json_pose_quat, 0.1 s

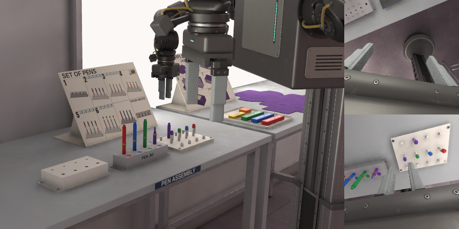R 197 -627 1055, 0 0 -100, -83 -56 0, 26. L 434 414 1271, 0 0 -100, 0 -100 0, 110. Base. Camera 730 1197 1465, -29 -93 -25, -96 29 3
{"right": {"position": [0.197, -0.627, 1.055], "rotation": [0.002, 0.883, -0.470, -0.001], "gripper": 0.026}, "left": {"position": [0.434, 0.414, 1.271], "rotation": [0.001, 1.000, 0.000, 0.000], "gripper": 0.110}, "base": [0.000, 0.000, 0.000]}

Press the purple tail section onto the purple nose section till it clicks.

{"right": {"position": [0.171, -0.662, 1.030], "rotation": [0.003, 0.883, -0.470, 0.000]}, "left": {"rotation": [0.000, 1.000, 0.000, 0.000]}}
